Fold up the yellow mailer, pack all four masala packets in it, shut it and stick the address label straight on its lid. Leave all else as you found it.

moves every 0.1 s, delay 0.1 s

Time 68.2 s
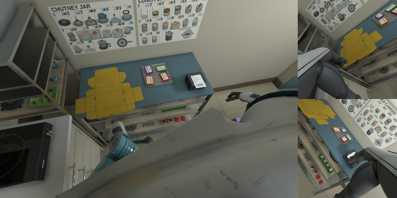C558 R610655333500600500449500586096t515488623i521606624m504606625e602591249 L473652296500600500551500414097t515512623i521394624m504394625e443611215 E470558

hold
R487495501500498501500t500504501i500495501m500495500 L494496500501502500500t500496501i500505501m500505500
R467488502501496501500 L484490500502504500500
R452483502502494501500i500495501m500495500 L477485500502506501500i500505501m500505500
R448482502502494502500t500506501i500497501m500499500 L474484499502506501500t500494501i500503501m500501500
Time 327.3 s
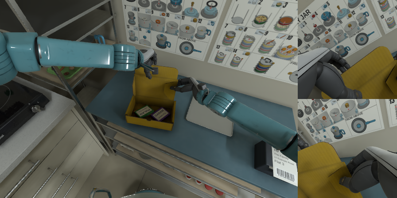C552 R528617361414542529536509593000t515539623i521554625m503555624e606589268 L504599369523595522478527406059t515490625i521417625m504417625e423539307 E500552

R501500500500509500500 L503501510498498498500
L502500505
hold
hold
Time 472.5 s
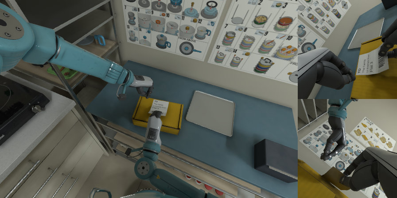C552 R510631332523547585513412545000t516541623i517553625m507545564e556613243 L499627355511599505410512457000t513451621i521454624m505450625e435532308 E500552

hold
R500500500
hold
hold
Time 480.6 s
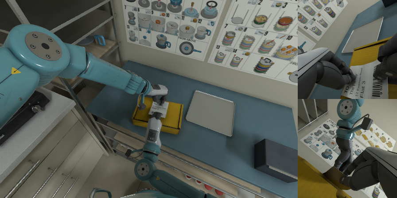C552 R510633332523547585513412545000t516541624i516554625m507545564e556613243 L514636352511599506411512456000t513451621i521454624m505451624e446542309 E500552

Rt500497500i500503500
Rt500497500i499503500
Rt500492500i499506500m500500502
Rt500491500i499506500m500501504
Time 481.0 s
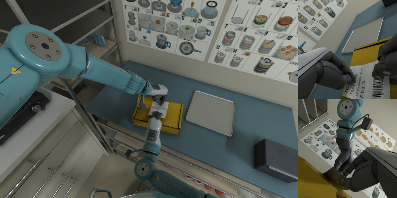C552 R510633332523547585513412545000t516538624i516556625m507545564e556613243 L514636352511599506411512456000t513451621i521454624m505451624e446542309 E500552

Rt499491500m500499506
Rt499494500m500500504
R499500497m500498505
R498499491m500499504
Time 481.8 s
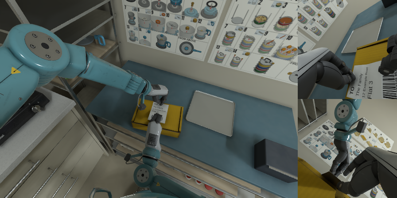C552 R510632326523547585513412545010t515528624i515562625m507543574e557613240 L514636352511599506411512456000t513451621i521454624m505451624e446542309 E500552

R529485478495494500500
R543482483491489500500t499503500
R552479488490487501500e577482483
R553477490490487501500 L499504500
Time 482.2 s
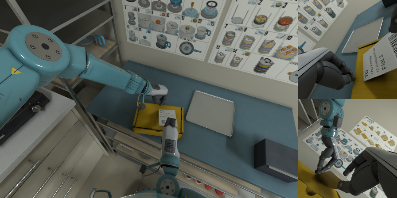C552 R523625318514555582507417555007t515531624i515562625m507543574e575612230 L514636352511599506411513456000t513450621i521455623m505450624e446542309 E500552

R552478492491488501500t500501500
R553481495492489501500
R555482498493490501500
R556483499493491501500e566431509
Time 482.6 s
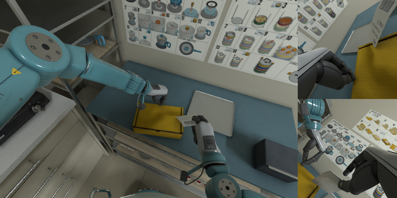C552 R546617314498566575498425566006t514532624i515562625m507543574e608598227 L514636352511599506411513456000t513450621i521455623m505450624e446543309 E500552

R543487500495494500500
R521493501498497499500
Rt501500500
R500500500500501500500
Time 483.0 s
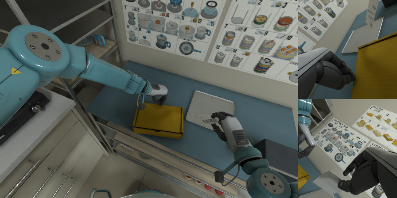C552 R559612314492570571492429570006t514532624i515562625m507543574e628575230 L514636352511599506411512456000t513450621i521455623m505450624e446542309 E500552

hold
hold
hold
R483502505503503499500 L499496501
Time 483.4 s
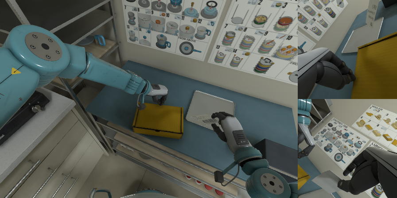C552 R559612314492570571493429570006t515532624i515562625m507543574e627575230 L514636352511599506411513456000t513450621i521455623m505450624e446542309 E500552

R466503509506507499500 L497489502
R457502509507508500500t500499500 L488486499501502497500
R457501508507508500500e447549503 L477487495503503493500
R457501508507508499500e446541506 L470489494504504491500
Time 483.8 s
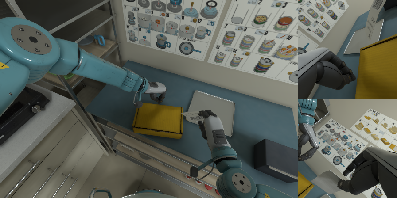C552 R546613317500565576499424565006t515531624i515562625m507543574e613593228 L511632352514599507411515458000t513450621i521454623m505450624e442540309 E500552

R458502509508508499500e444535507 L468489495504504491500
R458504509507508500500e443528508 L468489494503504491500
R458506508507508500500e444522510 L468489493503504491500
R458507508507508499500 L468490493503504491500
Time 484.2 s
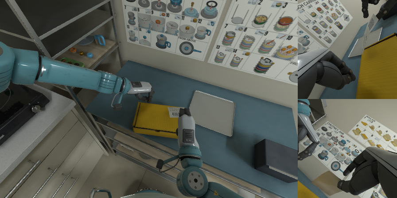C552 R528614321510556582506417556007t515531624i515562625m507543574e590608231 L498627349527596511411529464000t513450621i521454623m505450624e420544305 E500552

R460507509507507499500 L470492493503504492500
R467506508506506500500 L482494496502503495500
R475506505504505500500 L494498499
R487504503
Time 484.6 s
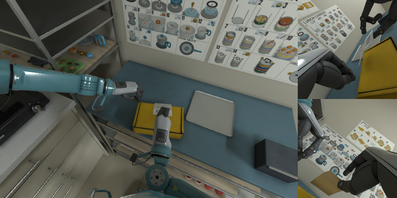C552 R513617324520547586510412546007t515531624i515562625m507543574e568613236 L489624347536592514413539470000t513450621i521454623m505450624e406546299 E500552

R496502501 L501501500
hold
Rt500501499
L500500500
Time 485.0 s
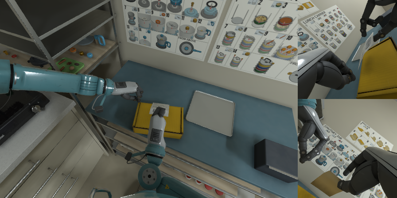C552 R511617325521547586511412545007t515531624i515562625m507543574e563614237 L489624347536592513413539470000t513450621i521454623m505450624e406546300 E500552

Rt500501500
hold
hold
hold
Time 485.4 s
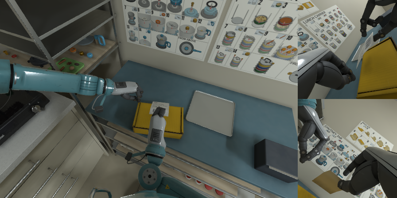C552 R511617325521547586511412546006t515532624i515562625m507543574e563614237 L489624347536592513413539470000t513450621i521454623m505450624e406546300 E500552

hold
Rt500499500
R500505500500499500500
R501513500500498500500
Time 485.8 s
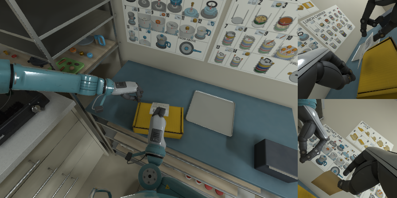C552 R511617325521547586511412546006t515532624i515562625m507543574e564614237 L489624347536592513413539470000t513450621i521454623m505450624e406546299 E500552

R501518499500498500500 L502501500
R500517498 L504502500
R500514497 L509503499500499499500
R499514496 L514505498
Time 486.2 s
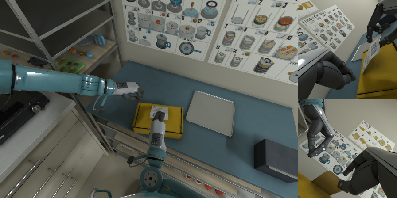C552 R511624324519547586510412546007t515531624i515562625m507543574e565614237 L490624347536592513413539470000t513450621i521454623m505450624e406547300 E500552

R499514495 L518507498
R500512496 L520508498
R500510497 L521509498
R500510497 L522509497
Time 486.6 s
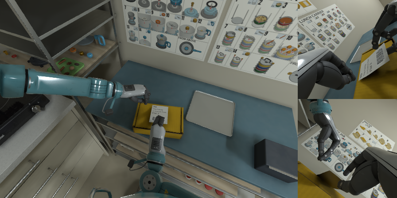C552 R511630323519547586510412546007t515531624i515562625m507543574e564614237 L498627346537592513413539469000t513450621i521454623m505450624e410551301 E500552

R500507498 L517507498
L508503499
L502501500
hold
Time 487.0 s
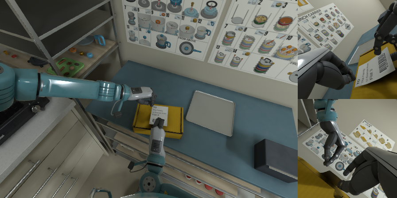C552 R511632322519547586510412546007t515531624i515562625m507543574e563614236 L503630346537592513413539469000t513450621i521454623m505450624e414555302 E500552

hold
L516504498
L530509496
Rt500501500 L526512496
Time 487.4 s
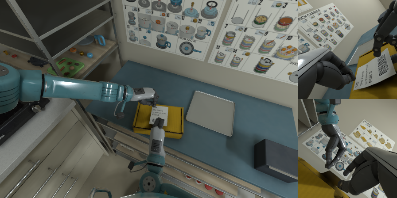C552 R511632322519547586510412546007t515531624i515562625m507543574e564614237 L508631345537592513413539469000t513450621i521454623m505450624e416556302 E500552

L513513498
R499500500 L504511499
L501508500
Rt499500500 L501507500
